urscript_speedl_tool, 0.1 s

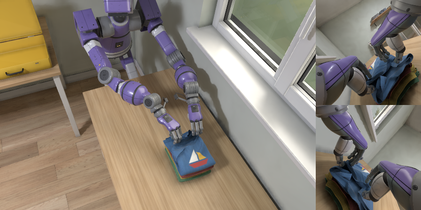R 126 1105 690, 23 89 -40, 62 -45 -64, 22, tips 15 27 124, 21 64 125, 4 64 125, -13 64 122. L 220 1101 732, 14 89 -44, -5 45 89, 21, tips 15 -28 124, 21 -64 125, 4 -64 125, -13 -62 122. Base. Camera 2013, 3 77 63, 100 -3 0

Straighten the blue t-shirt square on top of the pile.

speedl(in_tool([0.000, 0.000, 0.000, 0.00, 0.00, 0.00]), a=5) # right
rq_move(217) # right
set_thumb([0.000, 0.011, 0.000]) # right
set_index([0.000, -0.015, 0.000]) # right
set_middle([0.000, -0.015, 0.000]) # right
set_ring([0.000, -0.017, 0.000]) # right
speedl(in_tool([0.000, 0.000, 0.000, 0.00, 0.00, 0.00]), a=5) # left
rq_move(224) # left
set_thumb([0.000, -0.016, 0.000]) # left
set_index([0.000, 0.015, 0.000]) # left
set_middle([0.000, 0.015, 0.000]) # left
set_ring([0.000, 0.018, 0.000]) # left
set_base([0.000, 0.000, 0.00])
